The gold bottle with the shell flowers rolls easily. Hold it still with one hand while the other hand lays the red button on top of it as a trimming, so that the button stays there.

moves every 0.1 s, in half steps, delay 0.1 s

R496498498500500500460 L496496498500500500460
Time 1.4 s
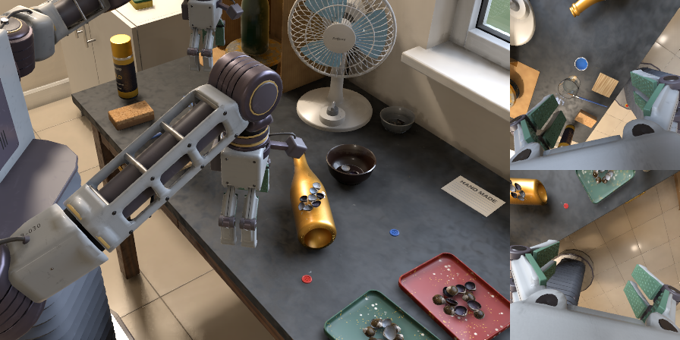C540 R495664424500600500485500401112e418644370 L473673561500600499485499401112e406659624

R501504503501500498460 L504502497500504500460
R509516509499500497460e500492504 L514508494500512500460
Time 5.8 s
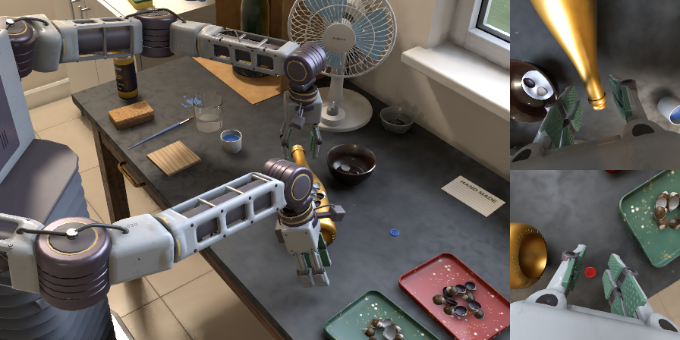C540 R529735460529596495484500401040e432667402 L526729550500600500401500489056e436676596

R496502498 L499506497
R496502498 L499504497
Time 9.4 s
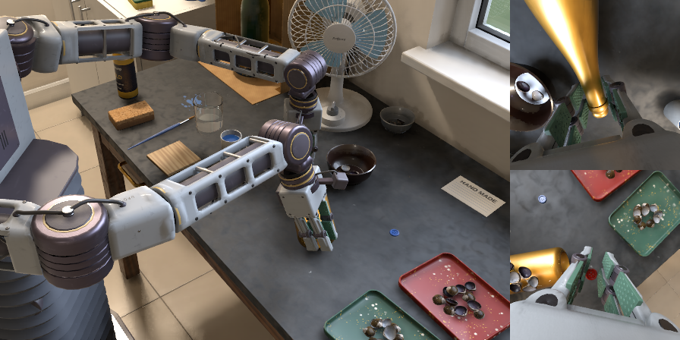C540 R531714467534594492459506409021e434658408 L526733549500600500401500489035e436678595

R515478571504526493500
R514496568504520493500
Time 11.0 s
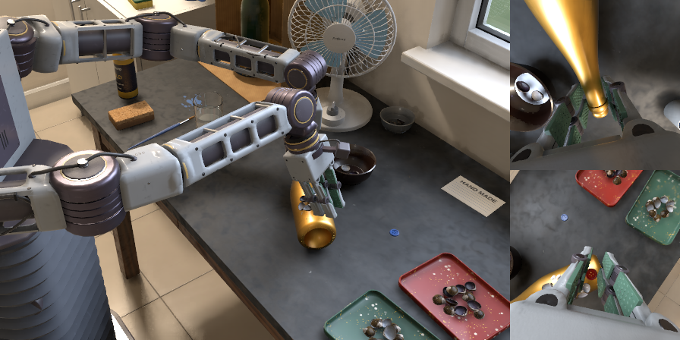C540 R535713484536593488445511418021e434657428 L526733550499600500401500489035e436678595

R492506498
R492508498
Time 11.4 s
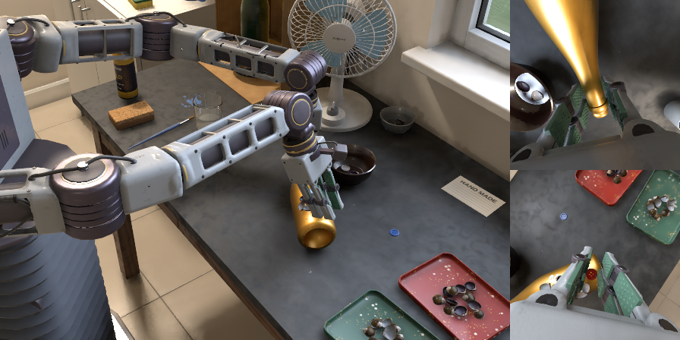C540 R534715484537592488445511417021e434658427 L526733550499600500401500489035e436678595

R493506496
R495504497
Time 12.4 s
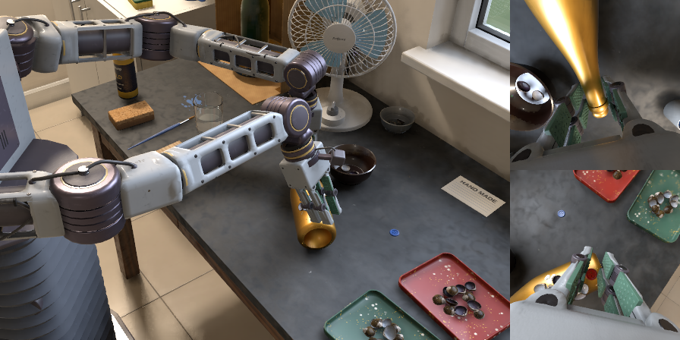C540 R534717483537592488445511417021e434659427 L526732549500600500401500489035e436678595

hold
hold
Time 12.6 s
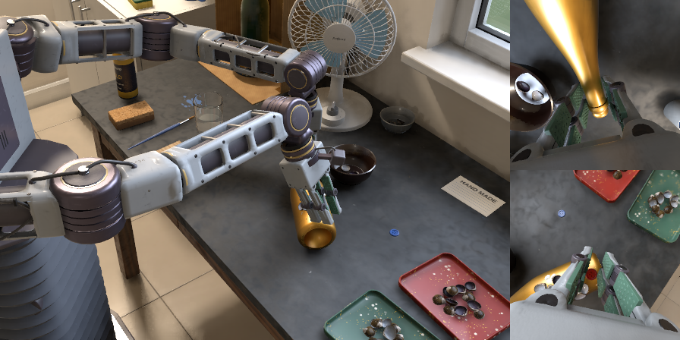C540 R534717483537592488445511417021e434659427 L526733550499600500401499489035e436678595

hold
hold
R496496498501500498514
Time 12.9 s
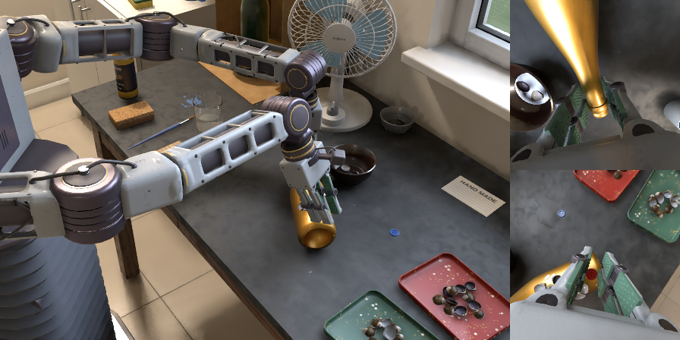C540 R534717483537592488445511417021e434659426 L526733549499600500401500489035e436678595

R496496498501500498509
hold
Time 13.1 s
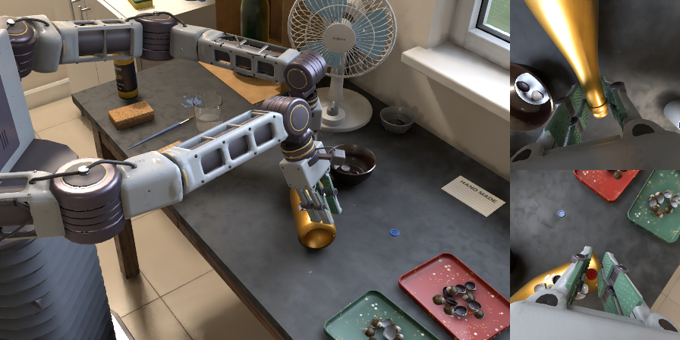C540 R534717483537592488445512418029e434659426 L526733549499600500401500489035e436678595

hold
hold
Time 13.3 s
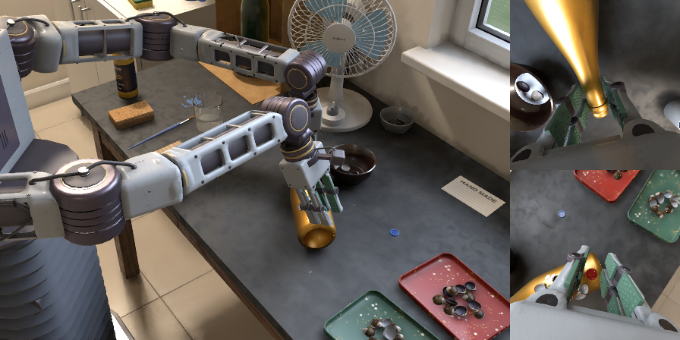C540 R534717483537592488445512418030e434659426 L526733549499600500401499489035e436678595

R496490498
R495478497
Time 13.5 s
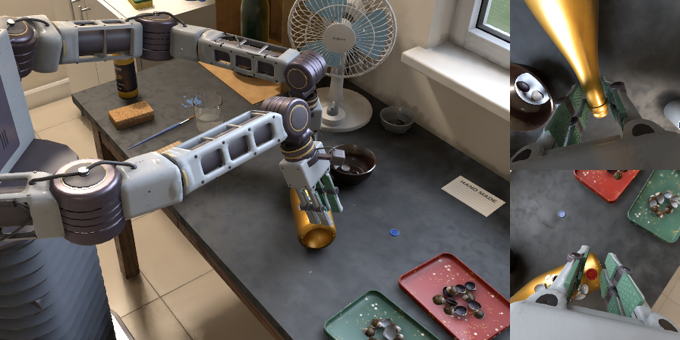C540 R534717483537592488445512418030e434659426 L526733550499600500401500489035e436678595

R495462497
R491452495500500500540
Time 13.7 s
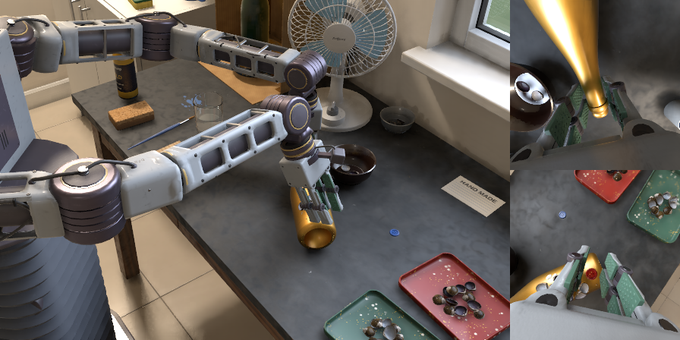C540 R534715483537592488445512418030e434657425 L526733550499600500401499489035e436678595

R480444492500500500540
R468442488500500500540
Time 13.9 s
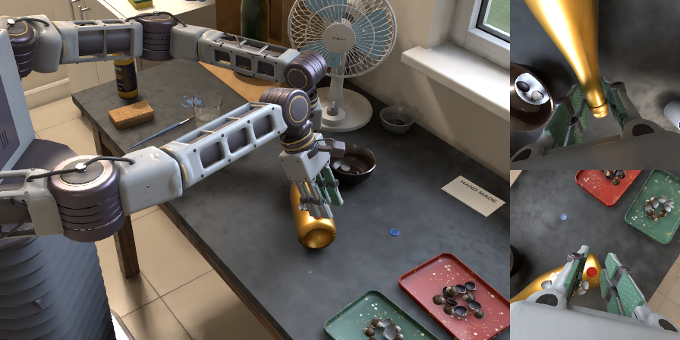C540 R533709483537592488445512417040e434655423 L526733550499600500401499489035e436678595

R461444484500500500540
R456448484499500502540
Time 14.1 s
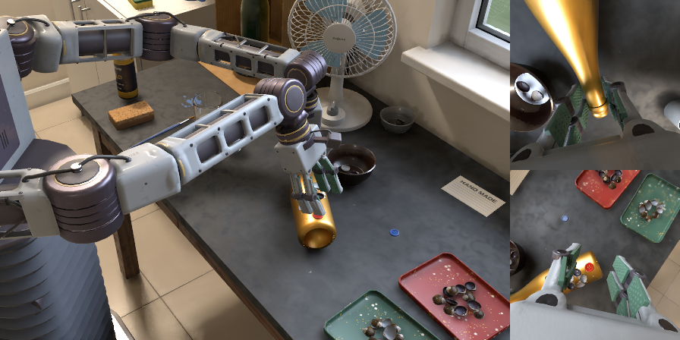C540 R529703482538592488445512417078e434651417 L526733549499600500401499489035e436678595

R456448484499500502526
R458452485 L498496499500500500531
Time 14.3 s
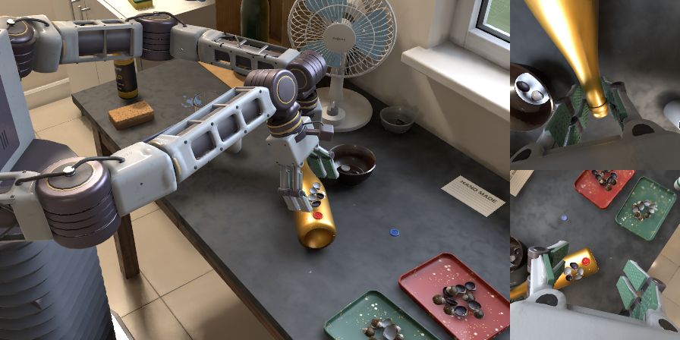C540 R525698480538592488445511417106e433649413 L526733549499600500401500489035e436678595

R468464488
R481480493 L496494498
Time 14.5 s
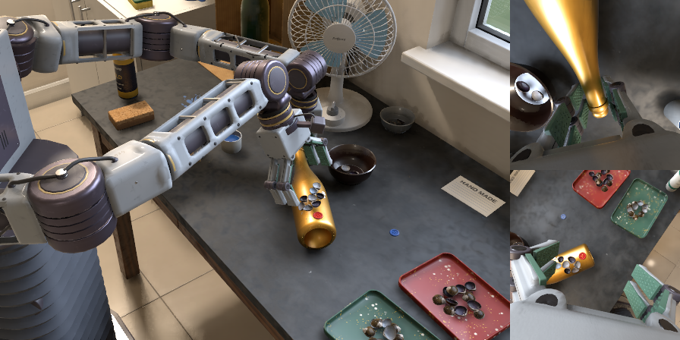C540 R521694479538592488445511417112e433646409 L526733550499600500401499489041e436678595

R490490497 L498488499
L498476499
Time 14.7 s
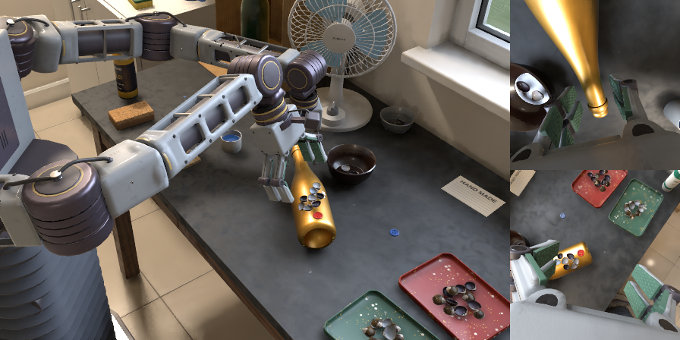C540 R520692478537592488445511417112e433646408 L526732549499600500401499489066e436677595

L498460499
L494446499
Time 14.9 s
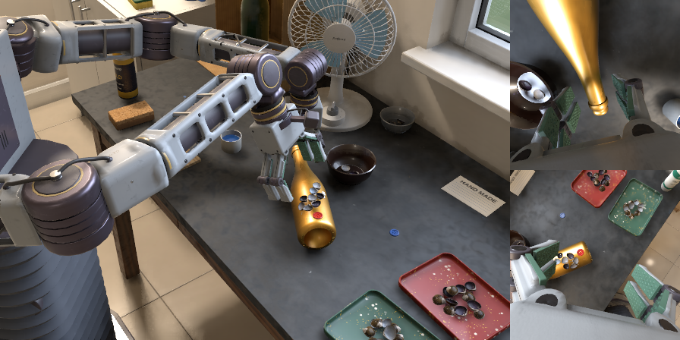C540 R519692479537592488445511417112e433646409 L526730549499600500401499489066e437676595

L488436498
L479432498500500500540
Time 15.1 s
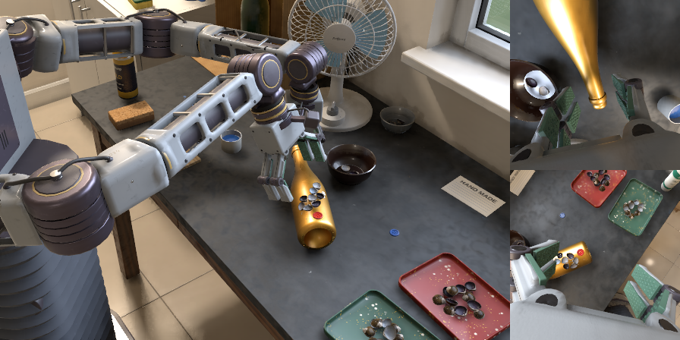C540 R519692478537592488445511417112e433646409 L526724550499600500401500489066e437675596

L469432500500500500540
L462434500500500500540
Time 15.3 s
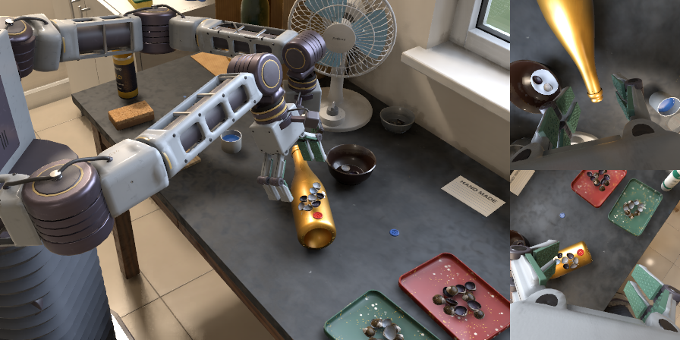C540 R519692478537592488445511417112e433646409 L523717549500600500401500489073e435673598

L461436498502500501532
L465440498
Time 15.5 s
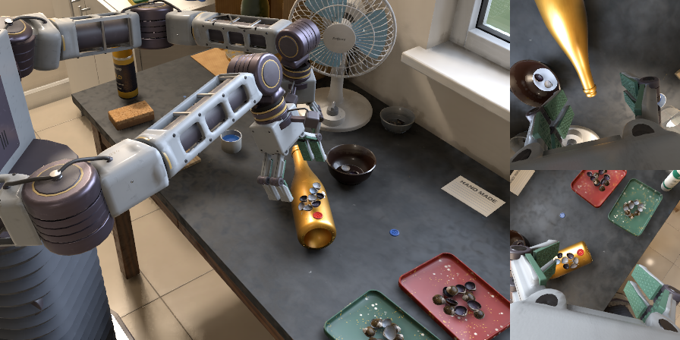C540 R519692479537592487445511417112e433646409 L519710549500600500401500489107e434671601

L474458498
L483472498
